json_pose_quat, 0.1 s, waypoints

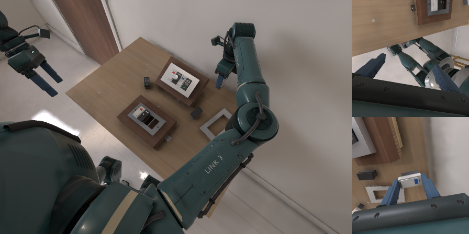R 618 -278 112, 0 -1 -100, 97 -26 0, 49. L 290 230 189, -15 -48 -87, -57 -68 47, 110. Base. Camera 139 -267 647, 41 16 -90, 40 -92 2
{"right": {"position": [0.618, -0.278, 0.112], "rotation": [0.004, 0.793, 0.609, -0.002], "gripper": 0.049}, "left": {"position": [0.290, 0.230, 0.189], "rotation": [0.258, 0.915, -0.310, 0.008], "gripper": 0.110}, "base": [0.000, 0.000, 0.000]}

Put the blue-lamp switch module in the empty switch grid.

{"right": {"position": [0.539, -0.248, 0.122], "rotation": [0.000, 0.791, 0.612, 0.002], "gripper": 0.039}, "left": {"position": [0.290, 0.229, 0.190]}, "base": [0.001, 0.000, 0.000]}
